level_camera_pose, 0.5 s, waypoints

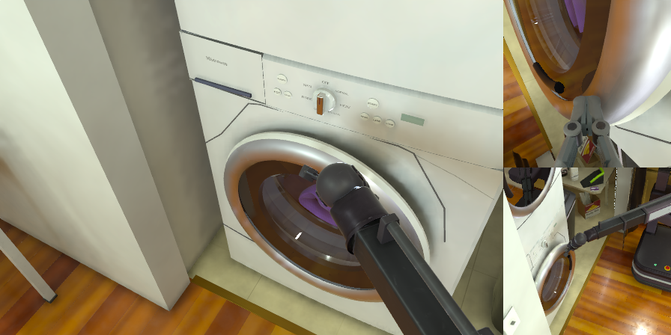R 152 727 573, 32 82 47, 46 -57 68, 0. Camera 1417, -6 73 68, 100 9 0
R538682393532582547546443568000

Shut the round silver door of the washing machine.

R542682399529582550541442571000
